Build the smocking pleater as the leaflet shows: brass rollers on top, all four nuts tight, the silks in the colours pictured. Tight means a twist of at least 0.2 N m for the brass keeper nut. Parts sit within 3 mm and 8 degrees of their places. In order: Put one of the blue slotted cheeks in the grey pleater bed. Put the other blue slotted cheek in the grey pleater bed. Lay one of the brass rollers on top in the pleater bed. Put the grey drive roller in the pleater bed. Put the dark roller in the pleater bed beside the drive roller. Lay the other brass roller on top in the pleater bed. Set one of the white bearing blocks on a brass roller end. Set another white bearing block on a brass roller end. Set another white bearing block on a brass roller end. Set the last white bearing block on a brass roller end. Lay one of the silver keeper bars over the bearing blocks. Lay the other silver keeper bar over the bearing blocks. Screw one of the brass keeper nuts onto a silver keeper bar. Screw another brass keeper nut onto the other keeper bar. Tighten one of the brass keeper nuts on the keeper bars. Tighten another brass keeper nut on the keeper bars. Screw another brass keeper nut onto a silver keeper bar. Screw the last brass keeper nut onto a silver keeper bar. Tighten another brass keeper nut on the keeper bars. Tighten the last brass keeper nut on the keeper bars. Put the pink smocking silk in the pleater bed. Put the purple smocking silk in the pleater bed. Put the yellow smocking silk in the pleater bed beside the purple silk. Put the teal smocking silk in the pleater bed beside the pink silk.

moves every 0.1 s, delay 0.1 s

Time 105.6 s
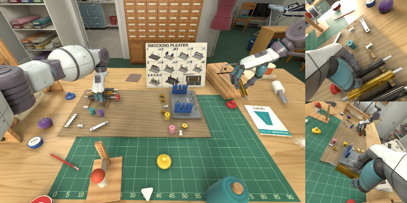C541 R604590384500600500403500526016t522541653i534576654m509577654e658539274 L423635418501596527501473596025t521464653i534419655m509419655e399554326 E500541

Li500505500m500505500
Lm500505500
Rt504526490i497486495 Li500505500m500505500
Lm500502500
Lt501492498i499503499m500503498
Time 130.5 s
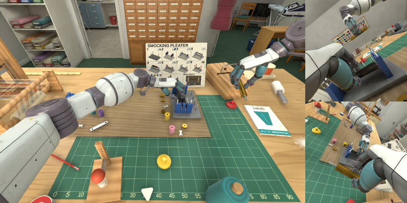C541 R604590384500600500403500526016t522541653i534577654m509577654e658540274 L539627408561579499421561503015t521460653i533425654m508425654e420583325 E500541

hold
hold
hold
hold
L501501500t501485496i499507498m500506498
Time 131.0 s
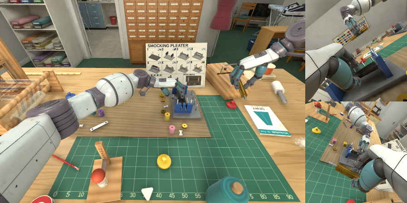C541 R604590384500600500403500526016t522541653i534577654m509577654e658540274 L538627409561579498421561503015t521460653i533425654m508425654e420583325 E500541

Lt500501500i500501500m500501500
Li500499500m500499500
hold
Lt500499500i500498500m500498500
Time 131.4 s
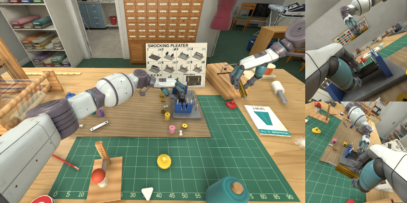C541 R604590384500600500403500526016t522541653i534577654m509577654e658540274 L538627409561579498421561503018t521463653i533424654m508425654e421583325 E500541

Lt500500499i500498500m500498500
L501501499t500503499i500495500m500494500
Lt500504499i500495500m500494500
Lm500494501
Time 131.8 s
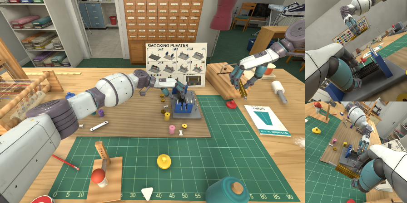C541 R604590384500600500403500526016t522541653i534577654m509577654e658540274 L538627409561579499421561503023t521465653i533420654m508421653e420583325 E500541

Lt501501500i499500500m500495501
L497496500i500501500m500498501
L491488500m500501500e491501497
Rt504526490 L485478501t500499501i501500500e486503496
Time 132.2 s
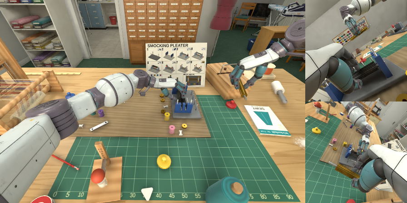C541 R604590384500600500403500526016t522541653i534577654m509577654e658540274 L538627408561579498421561503029t521467652i533419654m508416655e420583325 E500541

L482472501i501499501e485502495
L479471501499497500500m501501500
L474474504497493502500i500499500
L466485505496488504500
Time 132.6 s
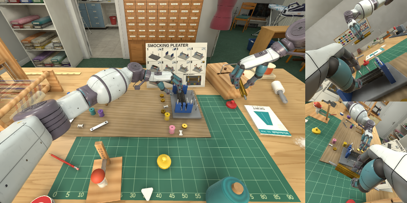C541 R604590384500600500403500526016t522541653i534577654m509577654e658539274 L530616409561580500420561500028t521466653i534418655m509418654e413583323 E500541

L458495506495484505500e454484487
L453502506494482506500e451482484
L452503507494482506500e455479485
L453505506494482506500e459477485
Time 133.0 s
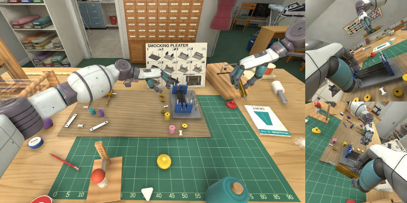C541 R604590384500600500403500526016t522541653i534577654m509577654e658540274 L516614412555584505418554481027t521466653i534418654m509418654e396577319 E500541

L453504507494482506500e462473486
L453503508494481506500e466468487
L452505508494481506500e470465488
L452503508494482506500e474460490
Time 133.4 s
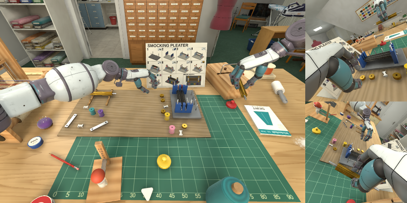C541 R604590384500600500403500526016t522541653i534577654m509577654e658540274 L494617415544589511423544453027t521466653i534418654m509418654e381566313 E500541

L452503508494482507500e478456492
L453504507494482507500e483452494
L453503508494482507500e489447495
L453503508494482507500e496443498
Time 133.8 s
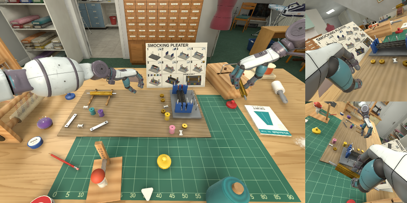C541 R604590384500600500403500526016t522541653i534577654m509577654e658540274 L474618418533593513435533431027t521466653i534418654m509418654e371549309 E500541

L453504508494481507500e502444500
L452504508494481507500e501456498
L453502509494482507500e497476495
L453504509493482508500e492498493
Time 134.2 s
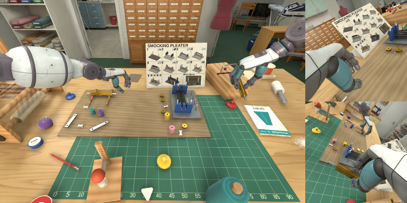C541 R604590384500600500403500526016t522541653i534577654m509577654e658539274 L455620422522597512453522414027t521466653i534418654m509418654e370530308 E500541

L452505509493481508500
L452504509494481507500
L453504509494482507500
L455504509494482507500e503493502
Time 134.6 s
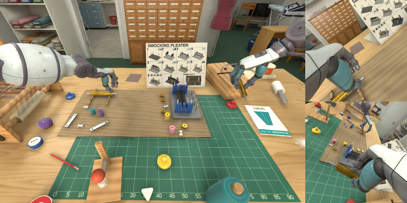C541 R604590384500600500403500526016t522541653i534577654m509577654e658539274 L438622425512599508472511405027t521466653i534418654m509418654e367529305 E500541

L458504509494483507500e504496503
L466502508495486506500e502503502
L475503505496490505500e500509501
L485503502498494503500
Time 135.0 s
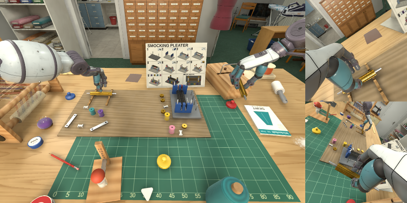C541 R604590384500600500403500526016t522541653i534577654m509577654e658539274 L420623428503600502494502400027t521466653i534418654m509418654e367528305 E500541

L494501501
hold
L501500500500500501500
hold
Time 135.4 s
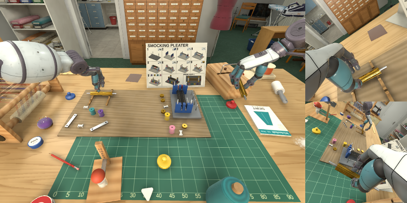C541 R604590384500600500403500526016t522541653i534577654m509577654e658539274 L416624429501600500499500400027t521466653i534418654m509418654e367529305 E500541

hold
hold
hold
L500507499
L500515499
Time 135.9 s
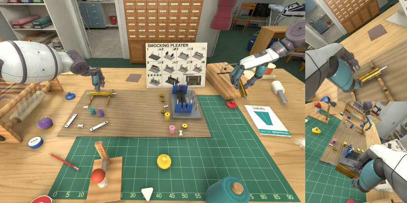C541 R604590384500600500403500526016t522541653i534577654m509577654e658539274 L416624429500600500500500400027t521466653i534418654m509418654e367529306 E500541

L499521499
L499519500
L500518500
L500516500
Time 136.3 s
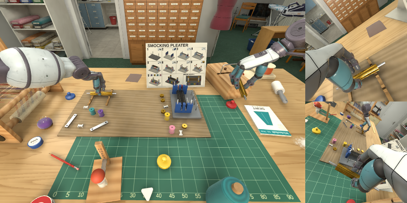C541 R604590384500600500403500526016t522541653i534577654m509577654e658539274 L416631428500600500499500400027t521466653i534418654m509418654e368533306 E500541

L500509500e503502503
hold
hold
Lt500498500i500501500m500502500
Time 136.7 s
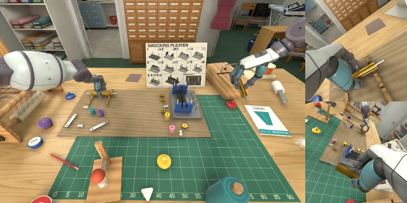C541 R604590384500600500403500526016t522541653i534577654m509577654e658539274 L416635429500600500499500400027t521466653i534418654m509418654e369535307 E500541

Lt500494500i500504500m500505500
Li500508500
Lt500495500i500504500m500505500
Lt500500499i500505500m499500500
Lt501489497i499504499m499505498
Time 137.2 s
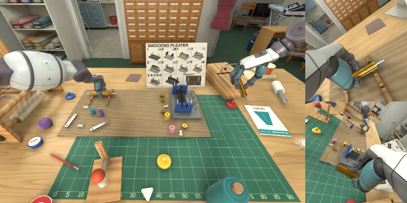C541 R604590384500600500403500526016t522541653i534577654m509577654e658539274 L416635429500600500499500400019t521462654i534423655m509422655e369535307 E500541

Lt502478493i499509497m499509496
Lt503470489i498513495m499514494
hold
Li498513495
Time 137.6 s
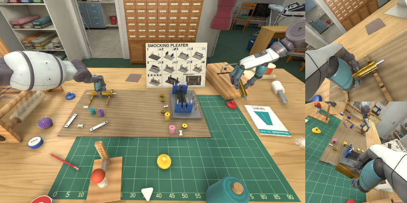C541 R604590384500600500403500526016t522541653i534577654m509577654e658539274 L416635428500600500499500400016t521460653i534424654m508423654e369535307 E500541

Lt503472490
hold
hold
L500489500
L501478500
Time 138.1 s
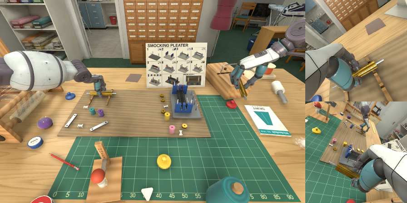C541 R604590384500600500403500526016t522541653i534577654m509577654e658539274 L416635428500600500499500400016t521460653i534424654m508423654e369535307 E500541

L503464500500501500500
L509458498499503501500e498480496
L523461496499508501500e503479500
L539470495498514502500e509484505
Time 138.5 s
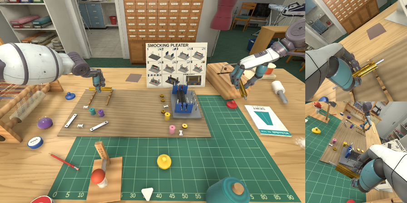C541 R604590384500600500403500526016t522541653i534577654m509577654e658539274 L417624428500600500498500400016t521460653i534424654m508423654e367530305 E500541

L551483493497517502500e514491510
L555491492497519503500e517495513
L555494491497519502500e519497515
L555493490498520502500e520497515
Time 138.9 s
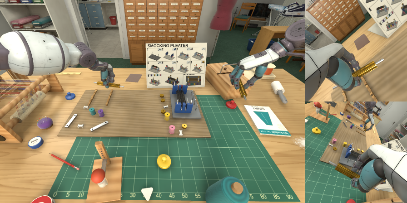C541 R604590384500600500403500526016t522541653i534577654m509577654e658540274 L435616426496600497476496403016t521460653i534424654m508423654e372525309 E500541

L556493490498519502500e522500516
L557495490497519502500e525501517
L557496491497519502500e527503518
L557494492497520502500e529503518
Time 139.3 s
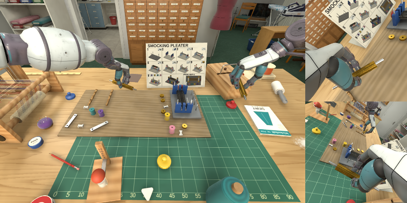C541 R604590384500600500403500526016t522541653i534577654m509577654e658540274 L455614423492600496454493411016t521460653i534424654m508423654e381525316 E500541

L556493491497520502500e530505518
L556493490497519502500e532506518
L556494490498519502500e535505518
L556493491498519502500e538505518
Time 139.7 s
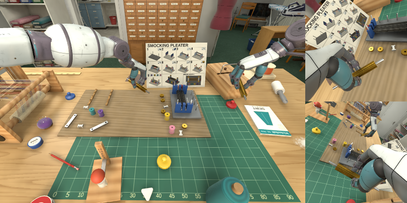C541 R604590384500600500403500526016t522541653i534577654m509577654e658539274 L480613418487599494430487430016t521460653i534424654m508423654e393527323 E500541

L556492492498519502500e540507517
L556496491497519503500e544510517
L556495491497520503500e546509515
L556494490497520502500e548508514
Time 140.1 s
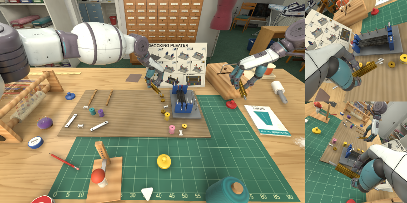C541 R604590384500600500403500526016t522541653i534577654m509577654e658540274 L503611415482598495414482452016t521460653i534424654m508423654e410530330 E500541

L556495490498519502500e550508512
L556495490498519502500e554508510
L556494490498519502500e557507508
L553497491498518503500t502473490i497514495m500514494e559509505
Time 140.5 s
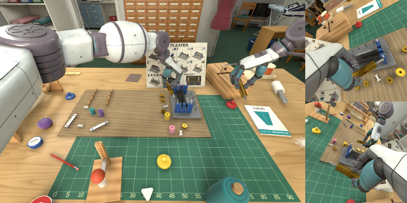C541 R604590384500600500403500526016t522541653i534577654m509577654e658539274 L522609412478598497406478474016t522459653i534423654m508423654e430533335 E500541

L545508492498516502500e554514503
L535517494499512502500e543516500
L519523496499507501500e527516500
L508519497
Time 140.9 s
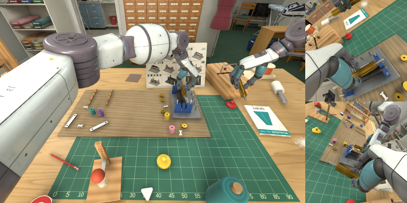C541 R604590384500600500403500526015t522541653i534577654m509577654e657540274 L543612408474597500403474500016t521460653i533423654m509423654e451539336 E500541

L500509500
hold
hold
hold
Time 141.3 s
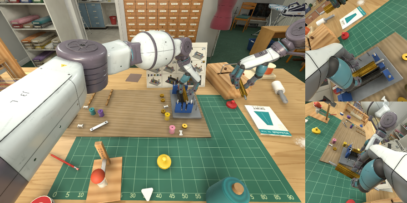C541 R604590384500600500403500526015t522541653i534577654m509577654e658539273 L546618408474597500403474503016t521460653i533423654m509423654e455542336 E500541

hold
hold
hold
L500501500501501500500
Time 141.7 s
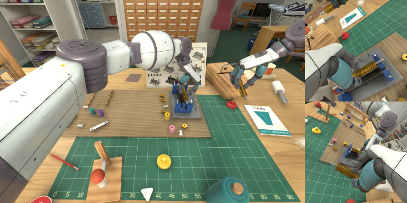C541 R604590384500600500403500526015t522541653i534577654m509577654e658539274 L546618408474597500403474503016t521460653i533423654m509423654e454542336 E500541

L501504500
L501507500
L501506500
L501505500
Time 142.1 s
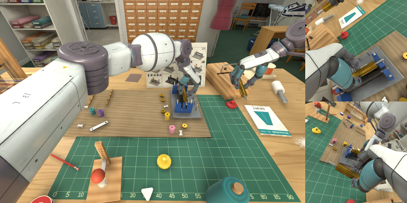C541 R604590384500600500403500526015t522541653i534577654m509577654e658539274 L546620408474597501403474503016t521460653i533423654m509423654e455543336 E500541

L500505499
L500505499
L500505499
hold
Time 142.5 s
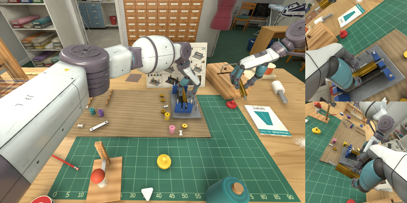C541 R604590384500600500403500526015t522541653i534577654m509577654e658539274 L546623408474597501403474503016t521460653i533423654m509423654e455545336 E500541

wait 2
Lt501473490
hold
L499499500t500486496i499507498m499507497
Lt501500500i500500501m500501500
Lt500501500i500499500m500499500
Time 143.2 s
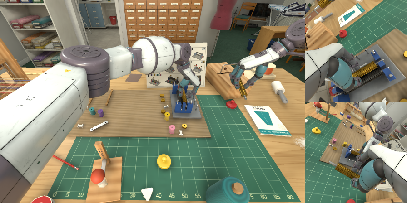C541 R604590384500600500403500526015t522541653i534577654m509577654e658539274 L546623408474597501403474503016t521460653i533423654m509423654e455545336 E500541

L500499499
Lt500500499i500499499m500499499
Lt500501500
Lt500503500i500496500m500496500
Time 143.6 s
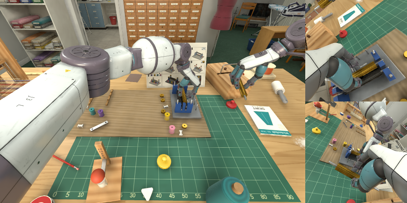C541 R604590384500600500403500526015t522541653i534577654m509577654e658539274 L546623408474597501403474503020t521462653i533421654m509421654e455545336 E500541

Lt500504500
Li500498500
hold
R495500501 L501495500
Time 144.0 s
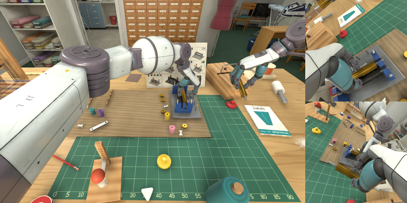C541 R604590384500600500403500526015t522541653i534577654m509577654e658539274 L546623408474597501403474503028t521466653i533418654m509418654e455545336 E500541

R487502504500499500500 L504486500i501500500
R475506509500497500500 L506475500e504484500
R464509513500496500500 L505467499e503479500
R454513517500495500500 L492468499
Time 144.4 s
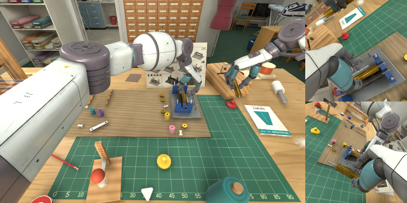C541 R598592387500600500403500523015t522541653i534577654m509577654e656540277 L548617408474597501403474503028t521466653i534418654m509418654e456543336 E500541

R449513519500495500500 L471478499500499498500
R447515520500494500500e475505534 L452491499500499497500e445493501
R446514520500494500500e474503534 L442498498500499497500e438496498
R446513519501494500500e471504533 L440500497499499497500e438498494
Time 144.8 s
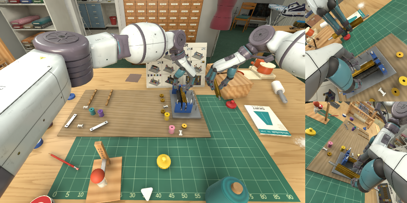C541 R578598394500600499401500516015t522541653i534577654m509577654e647542289 L536609408476597502403476502028t521466653i534418654m509417654e444537336 E500541

R448514518501495500500e470507532 L441501496499498496500e440502491
R449514518501495500500e467507532 L442501497499498496500e443503489
R449515519500495500500e465507532 L442503496499499497500e446504487
R450515518500495500500e465508530 L441503497499499497500e449505486
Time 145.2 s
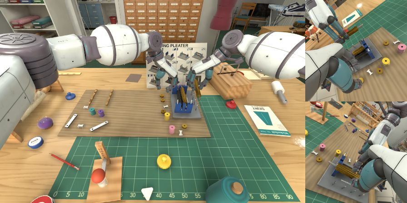C541 R557605402500600500400500508015t522541653i534577654m509577654e635545304 L512610407481598501402481500028t521466653i534418654m509417654e420537334 E500541

R455516515501495500500e468509525 L441503497499499497500e450505483
R467516511e475508517 L441502497500498497500e451505482
R483517505501498500500e486508509 L441502497500498497500e455506480
R495514501 L442501497500499497500e459506480
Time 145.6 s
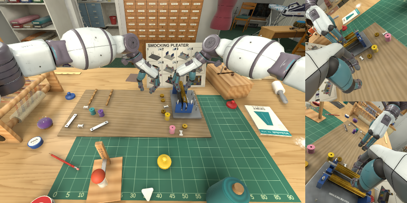C541 R541612408501600500400501503015t522541653i534577654m509577654e622548314 L489611405485599501401485498028t521466653i534418654m509417654e400538326 E500541

L443501498499499497500e462506479
L442502498499499498500e464506478
L441504498499498498500e466507478
L441502497500498497500e467506478
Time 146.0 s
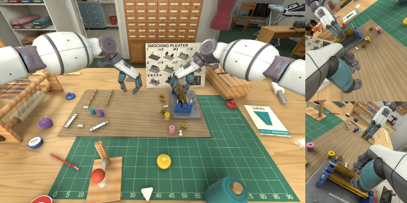C541 R540615408500600500400500502015t522541653i534577654m509577654e620550315 L465612405489599501401489497028t521466653i534418654m509417654e383541318 E500541

L441501497500499497500e470505478
L442502497500499497500e472505478
L443502498499499497500e476505479
L442503497499498497500e477506480
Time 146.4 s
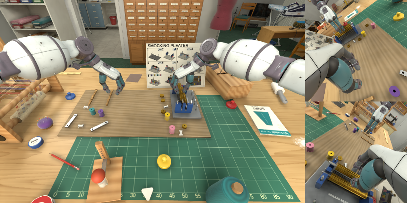C541 R540615408500600500400500502015t522541653i534577654m509577654e620550315 L442613404494600501400494495028t521466653i534418654m509417654e370543309 E500541

L442501498e479505480
L443503497500499498500e482504482
L448502497500499497500e485504485
L457501497e489502488
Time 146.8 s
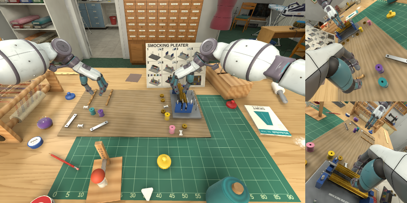C541 R540615408500600500400500502015t522541653i534577654m509577654e620550315 L419614402498600500400498493028t521466653i534418654m509417654e361545301 E500541

L469501497499499499500
L482500499
hold
L499501500
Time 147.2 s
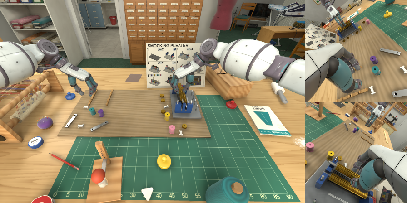C541 R540615408500600500400500502015t522541653i534577654m509577654e620550315 L408614402500600500400500492028t521466653i534418654m509417654e358547297 E500541

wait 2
L500500499
hold
R499499500500500498500
R499500500500500495500
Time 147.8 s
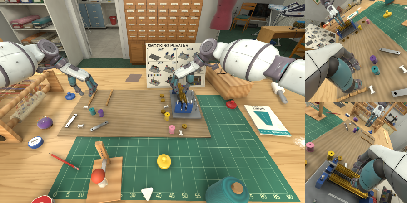C541 R540615408500600500400500502015t522541653i534577654m509577654e620550315 L408614402500600500400500492028t521466653i534418654m509417654e358547297 E500541

R497501500499500491500
R496502500499501487500
R495503499499501484500
R496502500500501483500
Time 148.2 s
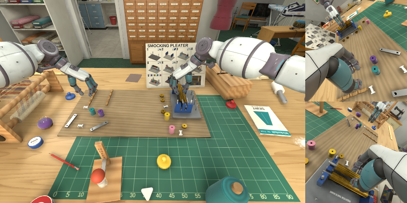C541 R540616408511599499401511503015t522541653i534577654m509577654e617547317 L408614402499600500400499492028t521466653i534418654m509417654e358547297 E500541

R496503500500501482500e478481514
R496503500499501482500e476481513
R495504500499500483500e474484514
R495506501499500483500e473487512
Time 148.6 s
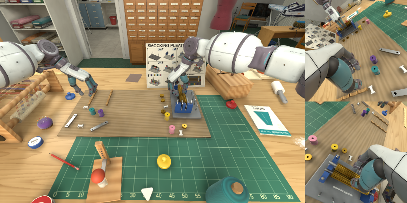C541 R540618408535594498406535504015t522541653i534577654m509577654e609541322 L408614402500600500400500492028t521466653i534418654m509417654e358547297 E500541

R496508500500500483500
R496507500500500483500
R498507500500500486500
R499506500500500489500
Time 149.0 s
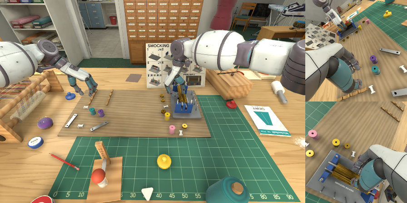C541 R539620408556583497417556503015t522541653i534577654m509577654e598537327 L408614402500600500400500492028t521466653i534418654m509417654e358547297 E500541

R500502500500500493500
hold
hold
Li500499500
